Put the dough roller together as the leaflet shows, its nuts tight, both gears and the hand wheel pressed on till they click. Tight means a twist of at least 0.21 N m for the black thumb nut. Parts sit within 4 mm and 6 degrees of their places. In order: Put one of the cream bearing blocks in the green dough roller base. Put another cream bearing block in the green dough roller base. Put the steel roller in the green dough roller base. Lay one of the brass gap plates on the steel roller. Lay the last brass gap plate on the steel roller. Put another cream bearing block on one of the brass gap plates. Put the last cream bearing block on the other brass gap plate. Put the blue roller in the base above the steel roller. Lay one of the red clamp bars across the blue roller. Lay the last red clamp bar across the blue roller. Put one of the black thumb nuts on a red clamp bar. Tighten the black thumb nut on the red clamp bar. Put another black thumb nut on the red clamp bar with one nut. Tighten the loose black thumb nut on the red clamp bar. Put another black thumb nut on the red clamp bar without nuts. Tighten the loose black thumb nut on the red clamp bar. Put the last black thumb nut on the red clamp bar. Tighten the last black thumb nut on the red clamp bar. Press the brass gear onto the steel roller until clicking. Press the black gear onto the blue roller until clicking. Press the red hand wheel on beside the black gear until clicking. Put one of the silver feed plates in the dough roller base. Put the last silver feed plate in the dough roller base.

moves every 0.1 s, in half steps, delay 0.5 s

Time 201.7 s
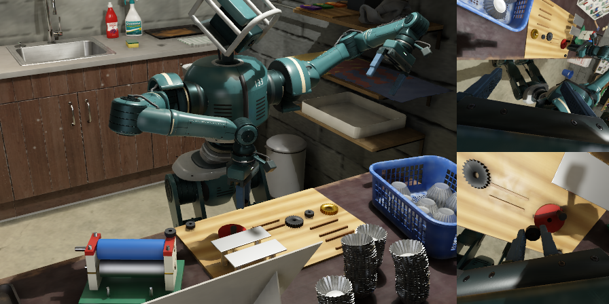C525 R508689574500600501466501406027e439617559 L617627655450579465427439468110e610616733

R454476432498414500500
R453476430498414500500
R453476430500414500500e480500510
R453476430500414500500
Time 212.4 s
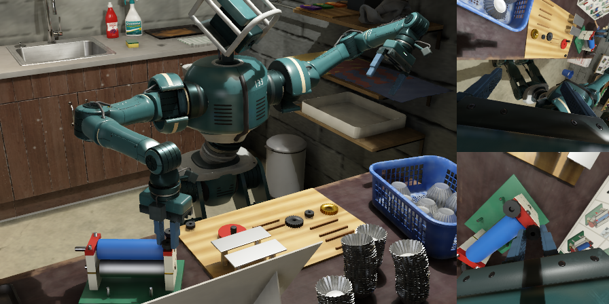C525 R465678510499600500586500449027e415624565 L617628655450579465427439468110e610616733

R500500502502614500500
R500500502500614500500
R500500502500614500500e500490502
R500500502502614500500
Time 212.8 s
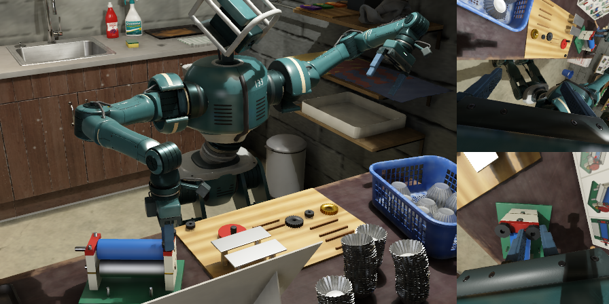C525 R465678510500600500518500402027e415623565 L617627655450579465427439467110e610616733

R500500502502614500500
R500500502500614498500
R500500502500614498500
R502500502502614498500
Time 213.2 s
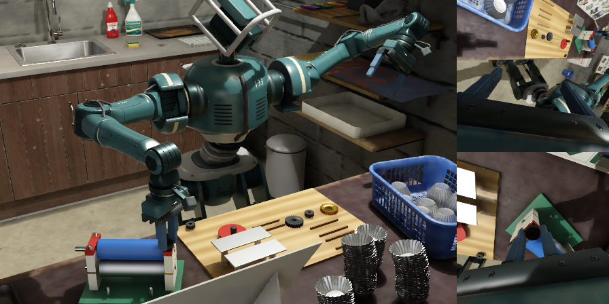C525 R465678510500600500438499421027e415623565 L617628655450579465427439468110e610616733

R502500502502614498500e500492502
R502500502502614498500
R502500502502614498500
R502500502500614498500
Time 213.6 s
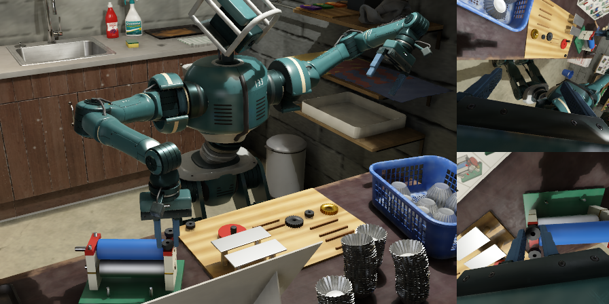C525 R465679510500600499400500504027e415622566 L617628655450579465427439468110e610616733

R502500502500616498500
R502500502500616498500e500490502
R502500502500606498500
R502500502500568498500
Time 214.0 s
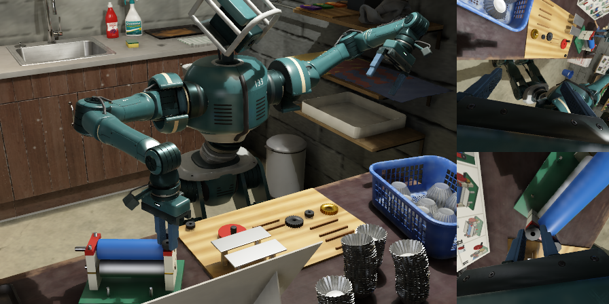C525 R465679510499600500429500570027e416621566 L617627655450579465427439468110e610616733

R502500502500526500500
hold
hold
R502500502500498498514
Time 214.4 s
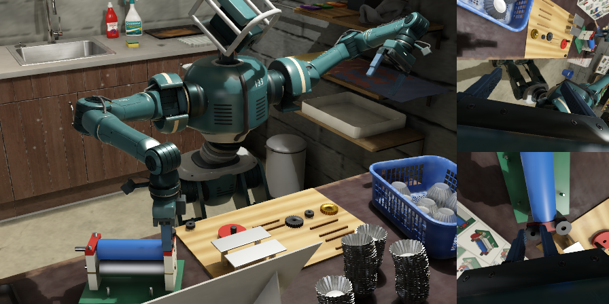C525 R465679510500600500506500600027e416620566 L617628655450579465427439468110e610616733

R502500502500498498507
hold
hold
R500500498500492500500
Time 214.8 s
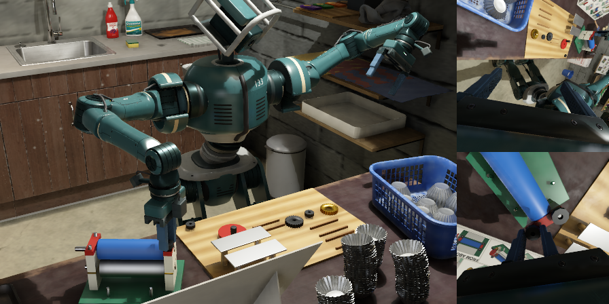C525 R465679510499600500536500593027e416619566 L617627655450579465427439468110e610616733

R500500500500454500500
R500500500500412500500
R498500500500390502500
R498500500500386502500e502500500
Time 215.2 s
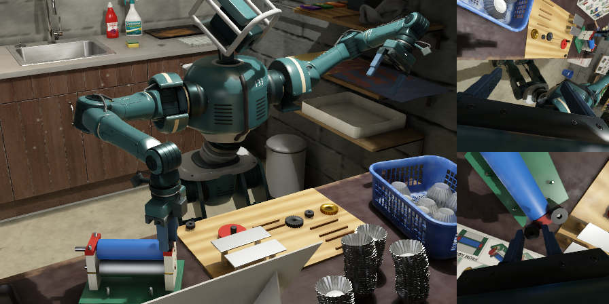C525 R466679511500600500535500594034e416619566 L617628655450579465428439468110e610616733

R500500500500386500500
R502500500500384500500
R500500498500384500500
R500500498500386500500
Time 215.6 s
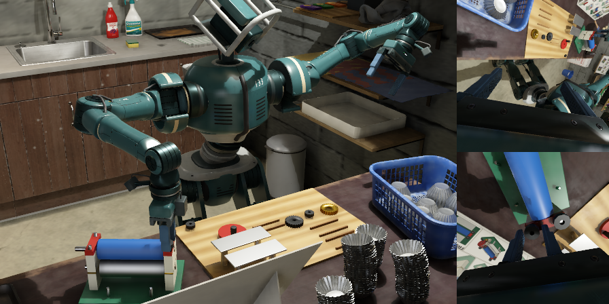C525 R466679510500600500492500600034e416620566 L617628655450579465427439468110e610616733

R498500500500388500500e498500500
R500500500498386500500
R500500500498386498500
R500502500500386500500
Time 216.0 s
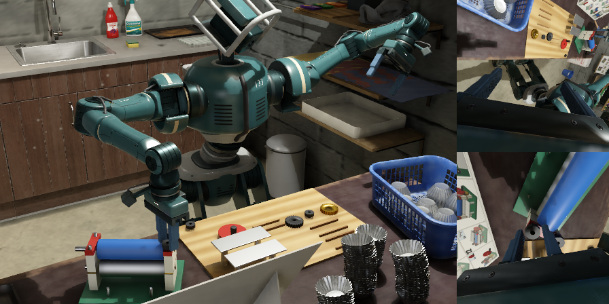C525 R466679511500600500427500568034e416621566 L617628655450579465427439468110e610616733

R500500500500386500500
R502500502500384500500e502498500
R500500500500386500500
R500498500500386500500
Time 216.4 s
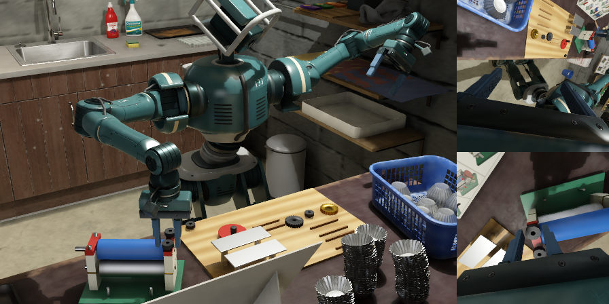C525 R466678510500600500400500491034e415621566 L617628655450579465428439468110e610616733

R500500500500386500500
R500502500498386500500
R500500500498386500500
R500500500500386500500e500498500
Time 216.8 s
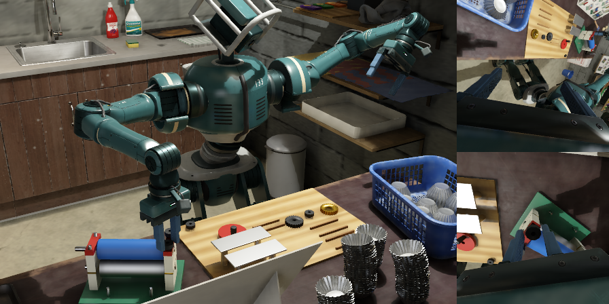C525 R465679510500600500441500419034e415623566 L617628655450579465427439468110e610616733

R500500500500386500500
R500500500500388500500
R500502502500388502500
R500500500500386502500
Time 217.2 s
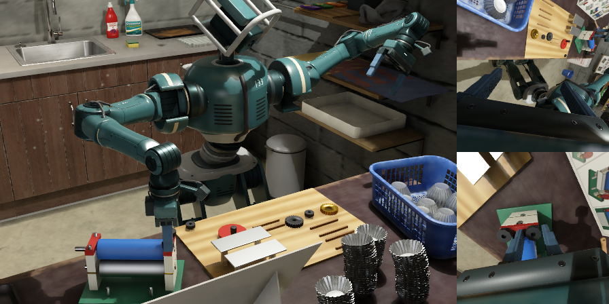C525 R466679510500600500532500405034e415624565 L617628655450579465427439468110e610616733

R502500500500386500500
R500500500500394500500e498498502
R500500500500434500500
R500498500500476500500
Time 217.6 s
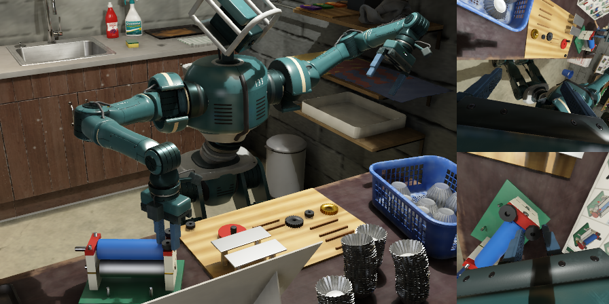C525 R466679510500600500587500451034e415624565 L617628655450579465428439468110e610616733

R500500500500496500500
hold
R500500500500500500466
hold
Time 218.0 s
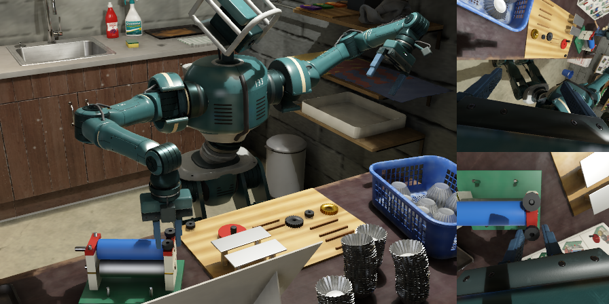C525 R466679510500600500595500531034e415625565 L617628655450579465427439468110e610616733

hold
hold
R502500502500508500500
R502500502500548500500
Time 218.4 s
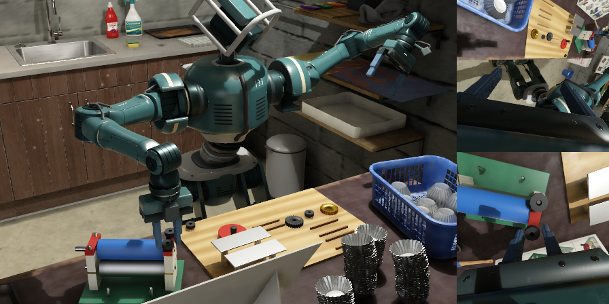C525 R466679510500600500591500541034e415625565 L617628655450579465427439468110e610616733

R502500502500590498500
R502500502500610498500
R502500500500614500500
R502500500502614500500e502490502
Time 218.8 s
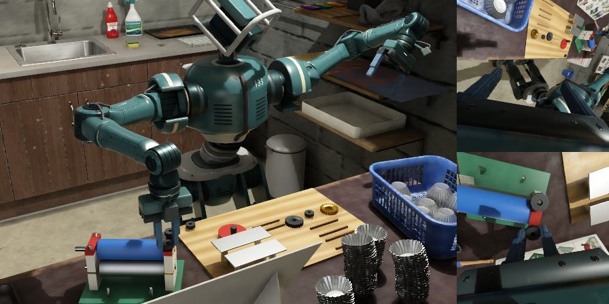C525 R465679510500600500591500541027e415625565 L617628655450579465427439468110e610616733

R502500500500614498500
R502500502500614500500
R502500502500614500500
R500500502500614498500
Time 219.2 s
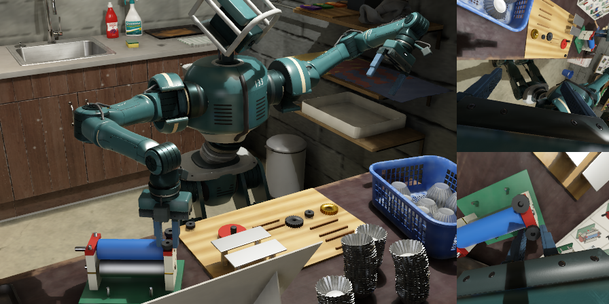C525 R465679510499600500594500467027e415625565 L617628655450579465427439468110e610616733

R500500502500614498500
R500500502500614498500e498490502
R500500502500614500500
R500500502500614500500
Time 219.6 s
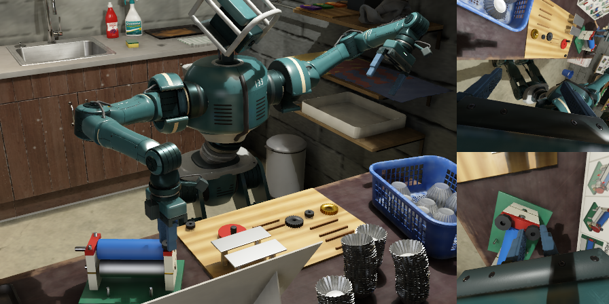C525 R465679510499600500538500408027e415624565 L617627655450579465427439467110e610616733

R500500502502614500500
R500500502502614500500
R500500502502614500500
R500500502500614498500
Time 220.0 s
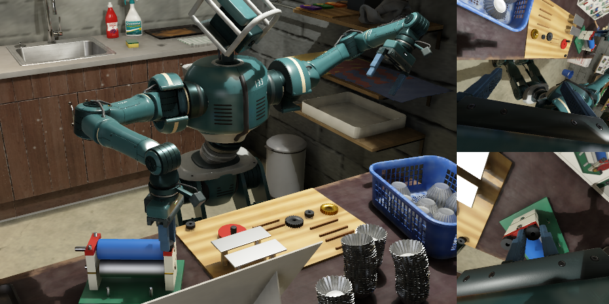C525 R466679510500600500466500406027e415623565 L617628655450579465427439467110e610616733

R502500502500614498500e500490502
R503500504502614498500
R503500504502614498500
R503500504502614498500
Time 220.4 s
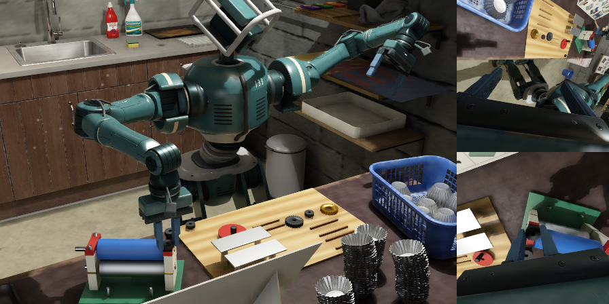C525 R465679510500600500407500463027e415622565 L617628655450579465427439468110e610616733

R502500502502612498500
R502500502502612498500
R502500502502614498500e500490502
R502500502500614498500
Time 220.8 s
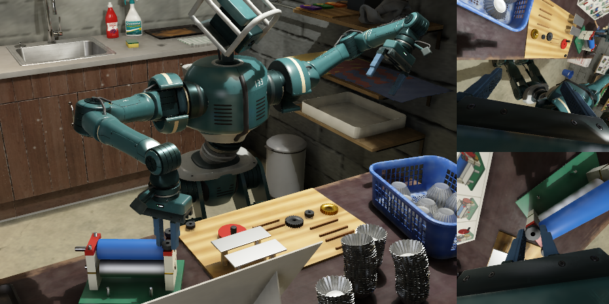C525 R465679510499600500416500555027e415621566 L617627655450579465427439467110e610616733

R502500502500608500500
R502500502500568500500
hold
hold
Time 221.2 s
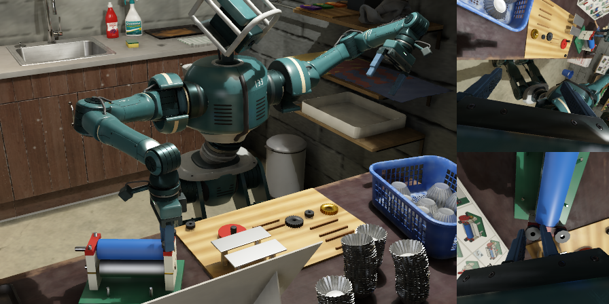C525 R465679510500600500474500597027e416621566 L617628655450579465427439467110e610616733

hold
R502500502500500500515
R502500502500500498507
hold
